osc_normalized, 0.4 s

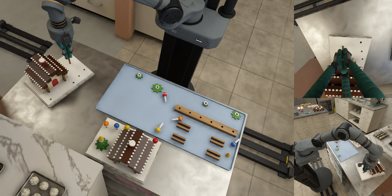R 482 -428 85, 0 -1 -100, -48 88 -1, 6. Base. Camera 1061 177 1008, -50 -16 -85, -43 90 8

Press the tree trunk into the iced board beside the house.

[-0.006, -0.004, 0.041, 0.000, 0.000, 0.000, 1.00, 0.000, 0.000, 0.000]
